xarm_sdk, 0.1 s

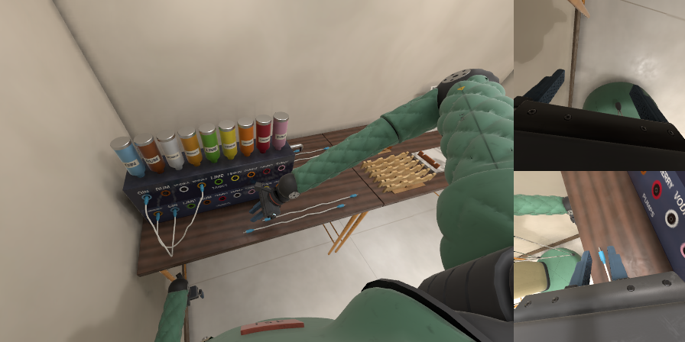R 538 -128 924, 8 64 -76, 99 -13 0, 28. L 439 242 430, 0 0 -100, 0 -100 0, 110. Base. Camera 135 -27 1616, 66 -19 -72, -28 -96 0
right.set_servo_cartesian([537.6, -127.5, 924.0, -179.7, -40.1, 82.6])
right.set_gripper_position(214)
left.set_servo_cartesian([439.4, 241.5, 429.8, -179.8, 0.1, 0.0])
left.set_gripper_position(850)
base.move(0.0, 0.0, 0.0)

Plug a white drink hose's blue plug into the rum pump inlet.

right.set_servo_cartesian([536.9, -132.8, 880.6, -179.9, -40.1, 87.9])
left.set_servo_cartesian([439.8, 242.2, 428.7, -179.9, 0.1, 0.0])
